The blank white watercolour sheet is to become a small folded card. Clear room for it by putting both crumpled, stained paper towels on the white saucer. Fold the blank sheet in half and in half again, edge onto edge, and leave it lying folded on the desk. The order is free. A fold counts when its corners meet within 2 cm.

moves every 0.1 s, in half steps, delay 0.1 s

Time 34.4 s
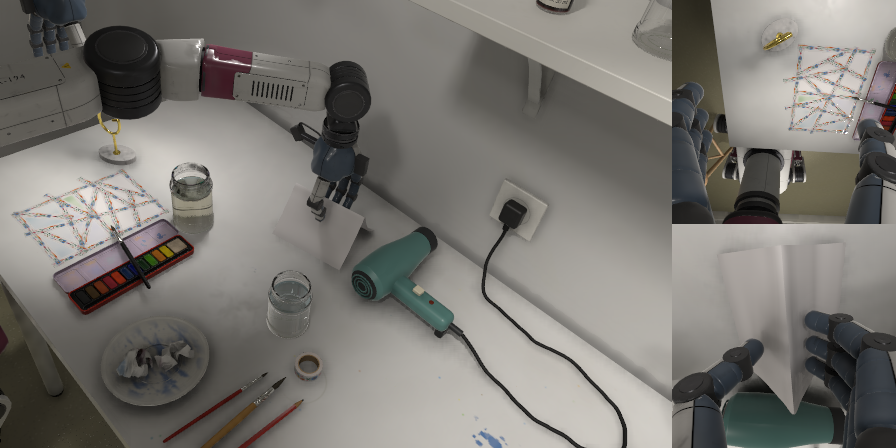C543 R517668438500600500553500585035t500473645i523526647m500526647r477525647e439605426 L403628468500600500571500430126t500576645i523426647m500426647r477426647e336568512

Rt500505500i500495500m500495500r500495500
Rt500505500i500495500m500495500r500495500
Rt500505500i500495500m500495500r500495500
Rt500505500i500495500m500495500r500495500
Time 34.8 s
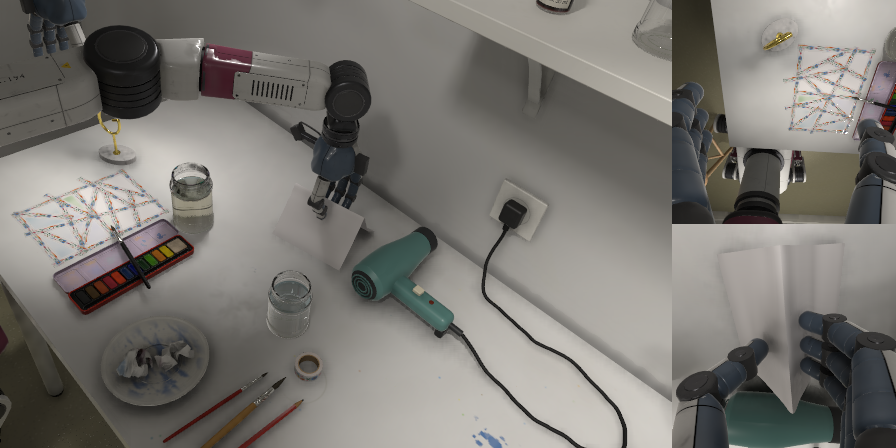C543 R517667438500600500553500585024t500478645i523520647m500520647r477520647e439605426 L402628468500600500571500430126t500576645i523426647m500426647r477426647e336568512

Rt500505500i500495500m500495500r500495500
Rt500505500i500495500m500495500r500494500
Rt500506500i500495500m500495500r500494500
Rt500506500i500494500m500495500r500494500
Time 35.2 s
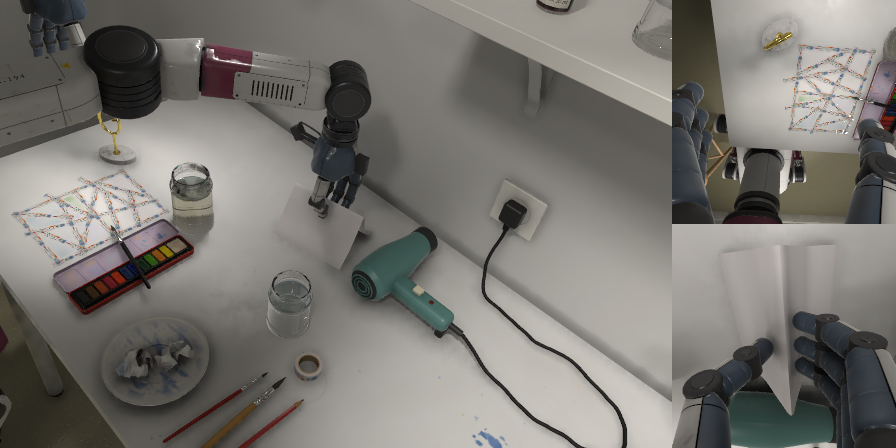C543 R517667438500600500553500585014t500483646i523515647m500514647r477514647e439605426 L403628468500600500571500430126t500576645i523426647m500426647r477426647e336568512

Rt500502499i500498499m500499499r500498499
Rt500514494i500492497m500493497r500492497
Rt500525487i500486494m500487495r500486494
Rt500531483i500483493m500484494r500483493
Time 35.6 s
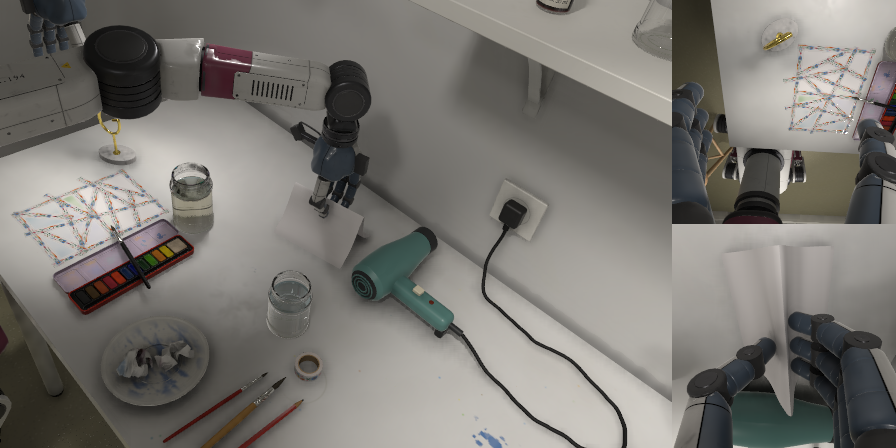C543 R517667438500600500553500585000t500491643i523508645m500509645r477508645e439605426 L402628468500600500571500430126t500576645i523426647m500426647r477426647e336568512

Rt500524485m500487495
R500496500t500521488i500492497m500488496r500490496
R500492500t500517491i500495498m500489497r500492497
R500488500t500515493i500497499m500491497r500494498
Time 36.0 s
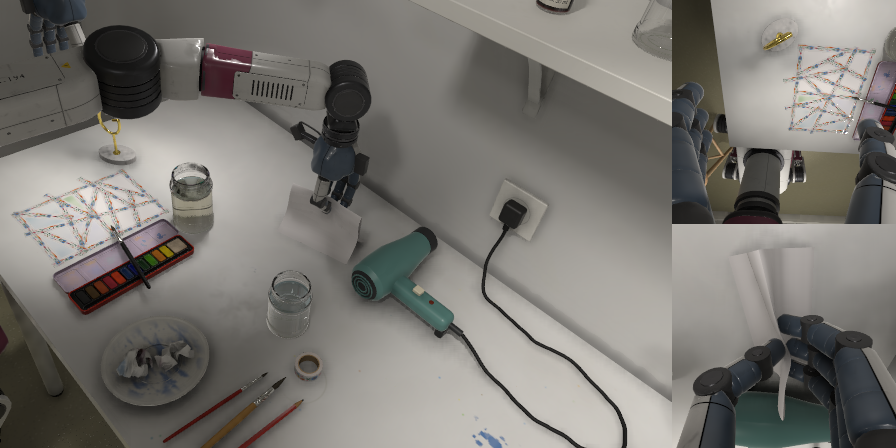C543 R517667438500600500553500585000t500493643i523503644m500509645r477505645e439604426 L403628468500600500571500430126t500576645i523426647m500426647r477426647e336568512

R500488500t500512494m500492497r500495498
R500488500t500510496i500498500m500493498r500496499
R500490500t500508497i500499500m500494499r500497499
R500490500t500505498i500501501m500496499r500498500
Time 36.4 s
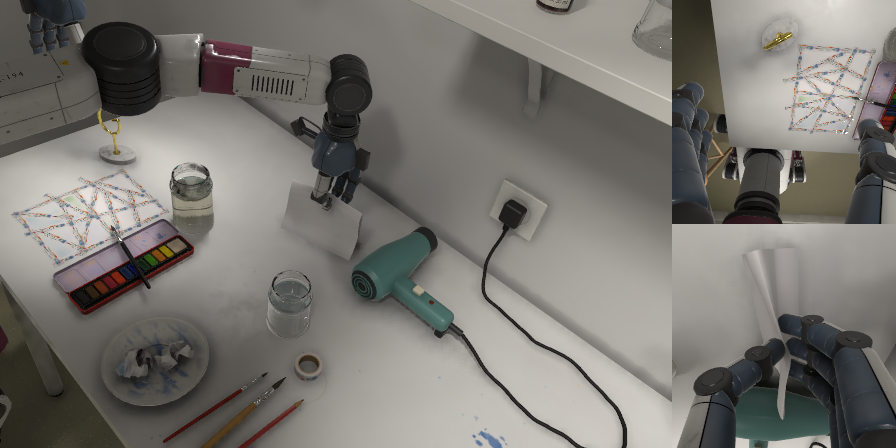C543 R517664438500600500553500585000t500492643i523504645m500509646r477505645e439603426 L402628468500600500571500430126t500576645i523426647m500426647r477426647e336568512

Rt500504499r500499500
R500496500t500503499i500501500m500497499
R500498500t500502500m500498500r500499500
Rt500501500
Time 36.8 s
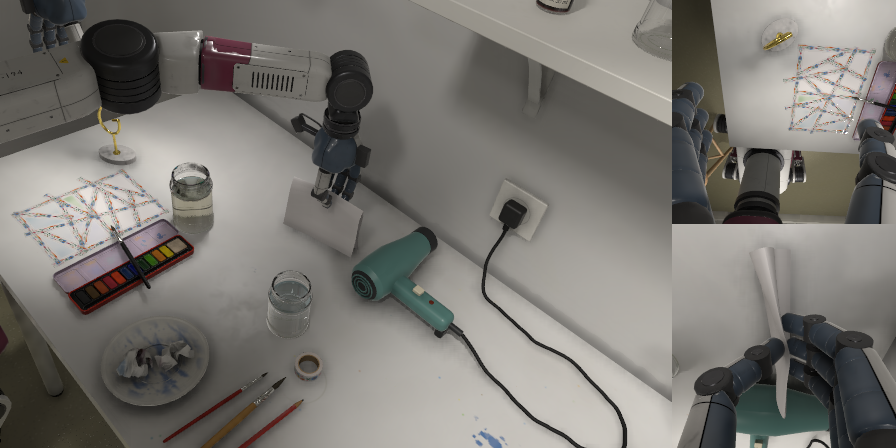C543 R517663438500600500553500585000t500492644i523507646m500509646r477506646e439602426 L403628468500600500571500430126t500576645i523426647m500426647r477426647e336568512

Ri500500501r500499500
Rt500501500r500499500
hold
R500496500t500503499i500497499m500497499r500498499
R499480502506500495500t500512494i500492497m500492497r500492497
R496466502515502489500t500523487i500487494m500486494r500487494
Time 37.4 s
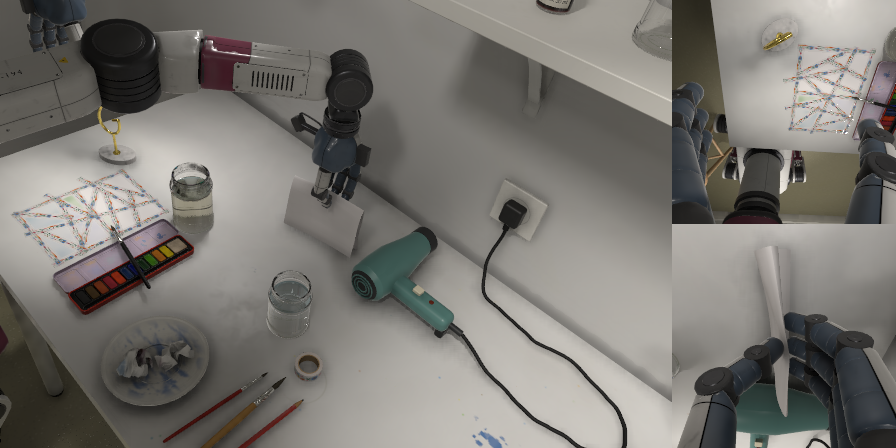C543 R517662438500600501553499585000t500491645i523508647m500509647r477507647e438601427 L403628468500600500571500430126t500576645i523426647m500426647r477426647e336568512

R488472504529506479500t500529482i500484492m500482492r500483492
R483490503539510471500t500528481m500482491
R479504505547512464500
R477510506553512459500m500481491
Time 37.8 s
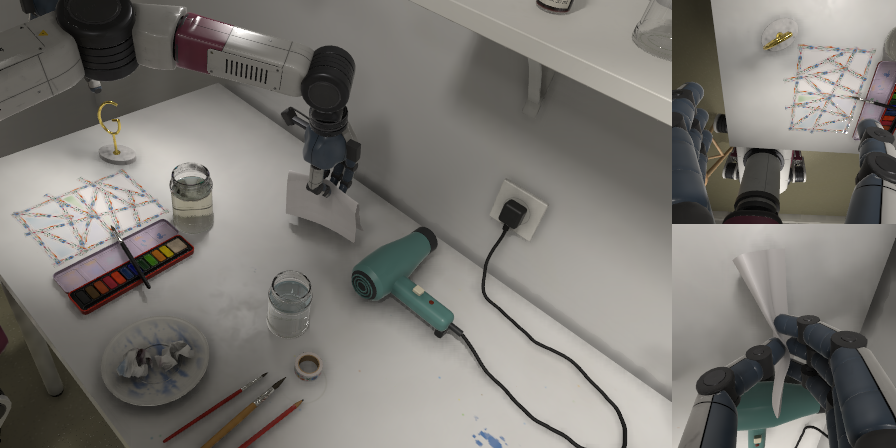C543 R515658440518595524555470578000t500493644i523501644m500509647r477504646e425592437 L403628468500600500571500430126t500576645i523426647m500426647r477426647e336568512

R475512504557514454500
R476514503558514452500t500527482e470472511
R475522497550514460500e497470490
R473534486537510472500e515488486
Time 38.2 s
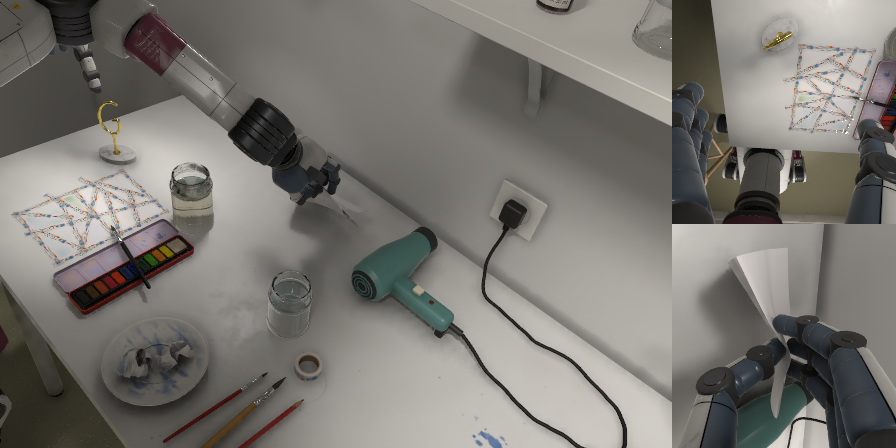C543 R510661442551564557542423548000t500493643i523500644m500510647r477504646e418585440 L402628468500600500571500430126t500576645i523426647m500426647r477426647e336568512

R468542475521506483500
R464544465506502495500
R463538462498500503500
R463536462495500507500
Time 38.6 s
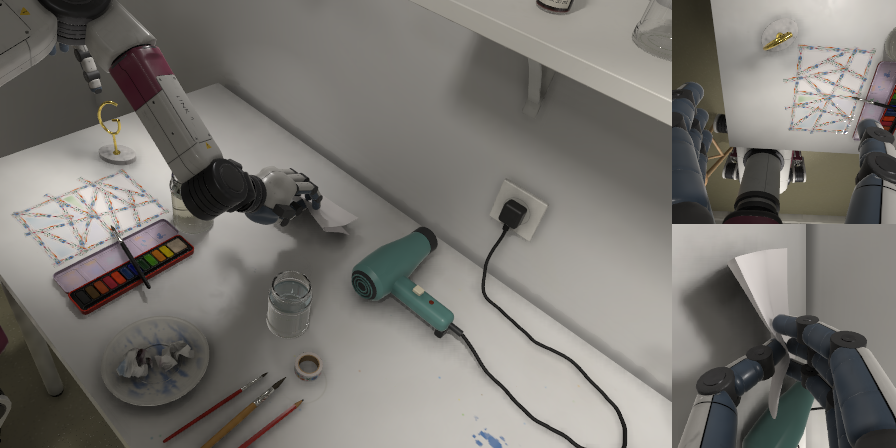C543 R504668436557555560538417540000t500494643i523500644m500510647r477504646e421587439 L403628468500600500571500430126t500576645i523426647m500426647r477426647e336568512

R466540464493500507500
R470540469490498510500
R477534474489498512500
R480528476489500509500
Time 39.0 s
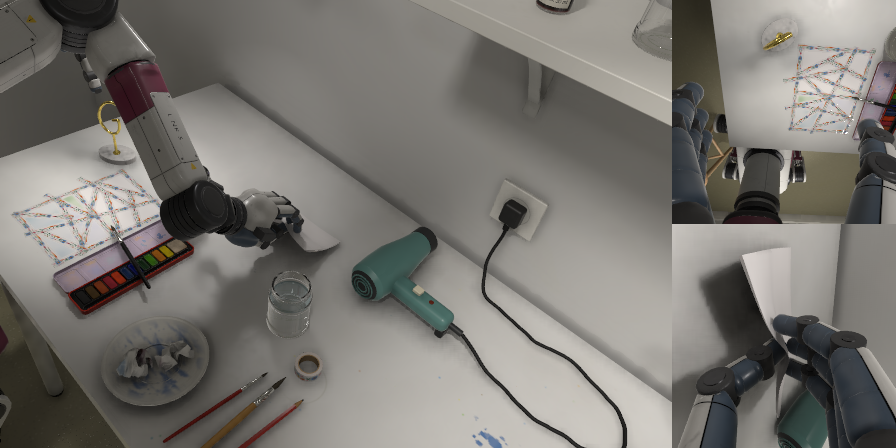C543 R497676429553562558542421545000t500494643i523500644m500510647r477504646e422590439 L403628468500600500571500430126t500576645i523426647m500426647r477426647e336568512

R484522484490500508500r500485492
hold
R498504499
hold
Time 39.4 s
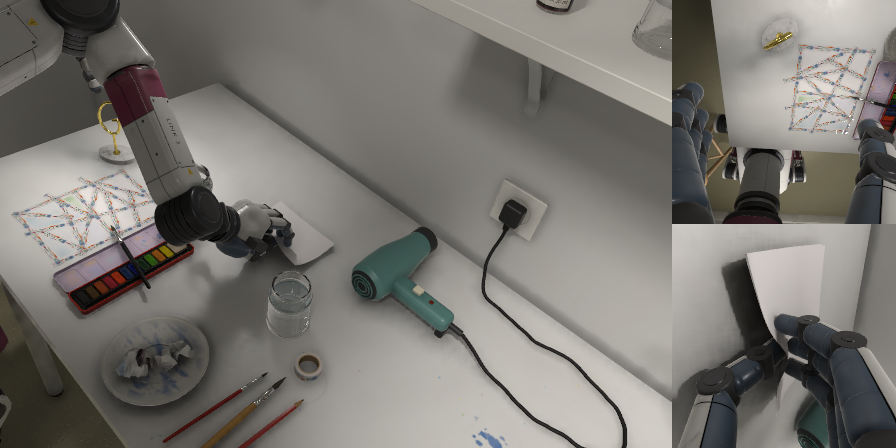C543 R495679426551567554545425549000t500494643i523501644m500510647r477505646e422591439 L402628468500600500571500430126t500576645i523426647m500426647r477426647e336568512

hold
R499504502481502521500t500526483e493464493
R499504502461502541500t500519489i500495497m500486494r500491495
R500500500448500549500t500501497i500508500m500499498r500504498
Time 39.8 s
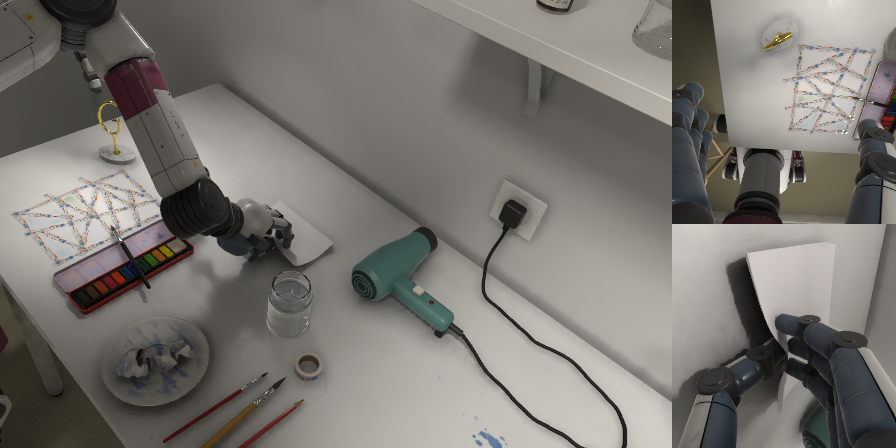C543 R494680426541579545555439557000t500494643i523503645m500510647r477506647e420585438 L402628468500600500571500430126t500576645i523426647m500426647r477426647e336568512

R500502497446498550500t500486502i500517502m500509500r500514500e487496508
R501502498448498547500t500483502i500517501m500511500r500514500
R501504498453500543500t500483501i500515501m500511500r500513500
R501504498459500537500t500485501m500509500r500509500
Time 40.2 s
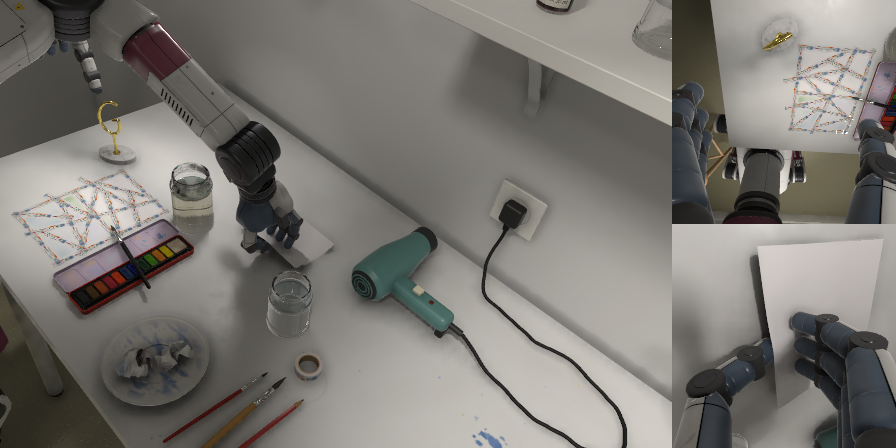C543 R493681425511599513568483572021t500481644i523520646m500520646r477519646e420587440 L402628468500600500571500430126t500576645i523426647m500426647r477426647e336568512

R501504498465500532500t500489501i500502500r500503500
R500502500479500520500t500496500r500499500
Rt500502500i500498500
Rt500505500i500497501m500501501r500497501
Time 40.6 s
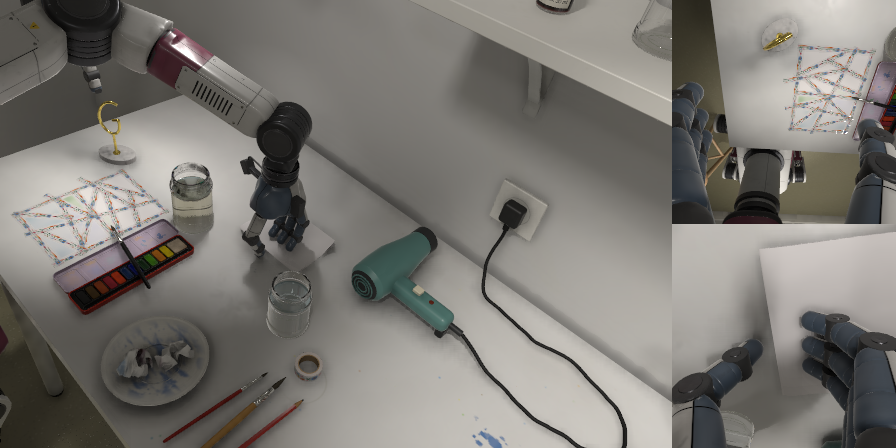C543 R493681425496600496569506573033t500473645i523523646m500523646r477523646e422594440 L402628468500600500571500430126t500576645i523426647m500426647r477426647e336568512

hold
Ri500497500
R499500502t500495500i500504500m500507501r500505500
R497484498t500486500i500515500m500517500r500515500
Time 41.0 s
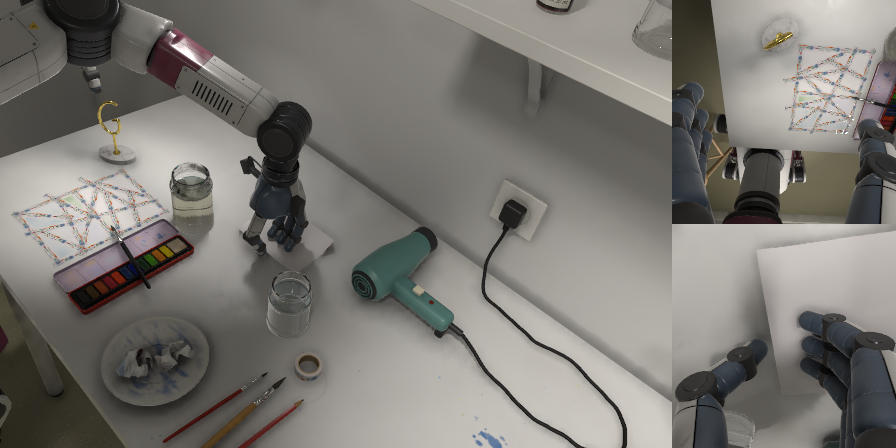C543 R493681425496600496569505573030t500476645i523521647m500524647r477522647e422594439 L402628468500600500571500430126t500576645i523426647m500426647r477426647e336568512

R495464497500498500500t500478500i500527499m500528499r500527499
R497446498501484498500t500473500i500531499m500531498r500531499
R500440500504468498500t500473500i500526499m500524499r500526499
R504450505507446497500i500515500m500512500r500515500
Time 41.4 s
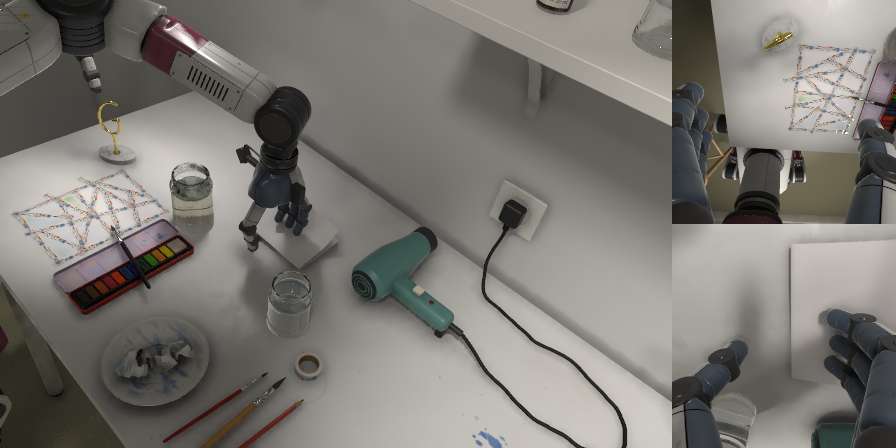C543 R493671424498600497560504580086t500451646i523552647m500555646r477552647e420588440 L402628468500600500571500430126t500576645i523426647m500426647r477426647e336568512

R509464511507426497500r500506500
R512480514504416498500
R514494515503414500500
R514502515500414500500
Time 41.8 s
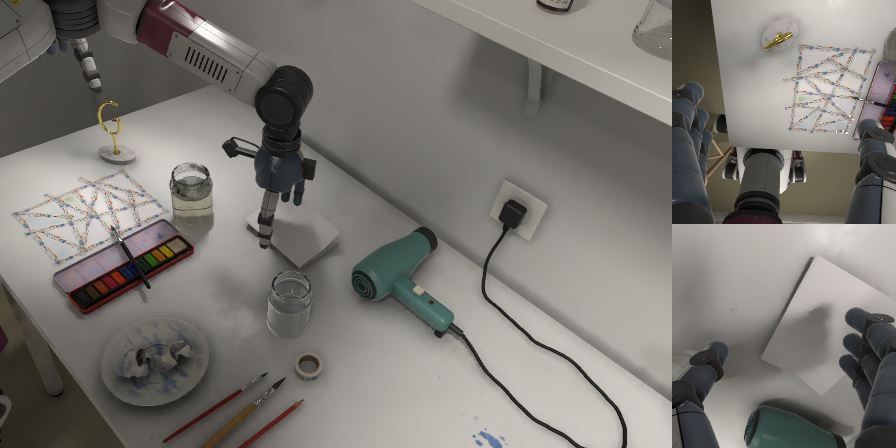C543 R495666427500600500506500600101t500441645i523559647m500559646r477558647e420583437 L402628468500600500571500430126t500576645i523426647m500426647r477426647e336568512

R516504516500414500500m500499500e516492484
R515504518500416500500e517490483
R514504515500420500500
R509504511500438500500
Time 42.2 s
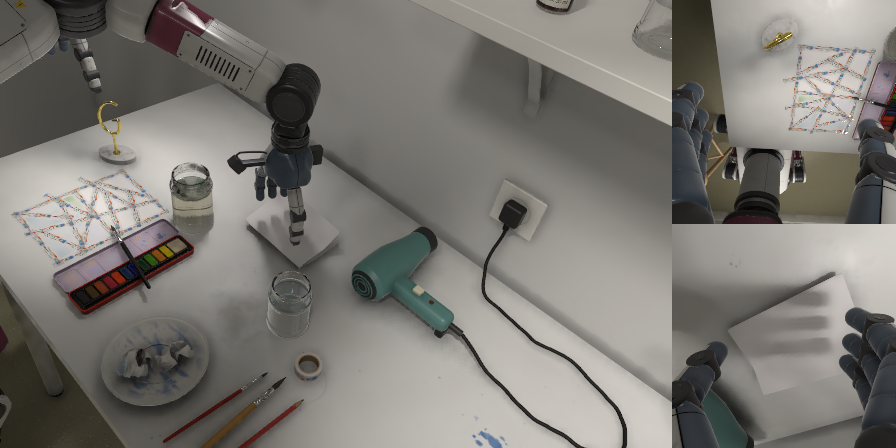C543 R498667430500600500443500582101t500440645i523559647m500559646r477558647e424581434 L402628468500600500571500430126t500576645i523426647m500426647r477426647e336568512

R506502509501456498500
R504502505501470498500
R503502502500480500500
R503502502
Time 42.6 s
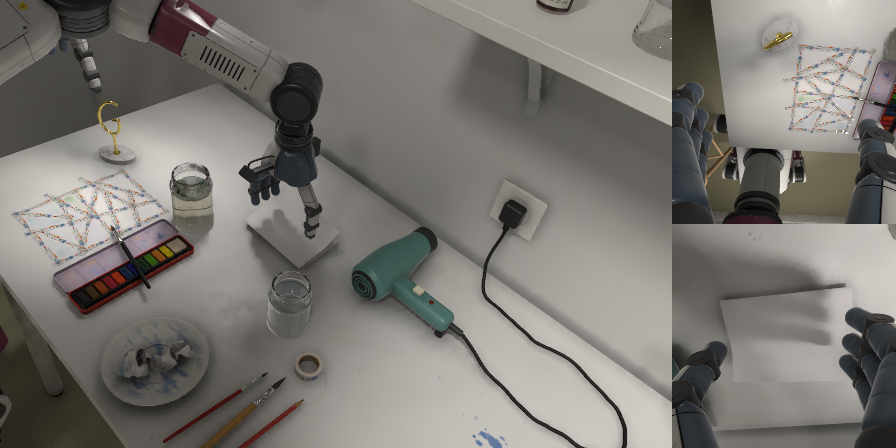C543 R499667431500600500428500569101t500440645i523559647m500559646r477558647e425581433 L402628468500600500571500430126t500576645i523426647m500426647r477426647e336568512

hold
R500500500500500500500
hold
hold
R503512510500502500500
